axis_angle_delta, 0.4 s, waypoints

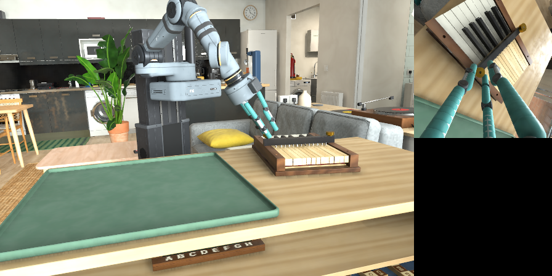R 567 -52 101, 32 43 -84, 49 68 54, 32. Base. Camera 1149 -894 303, -71 68 -21, 70 72 -4

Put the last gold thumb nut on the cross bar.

position: -0.1 0.1 -0.1; gripper: 4.2
base: 0.0 0.0 0.0
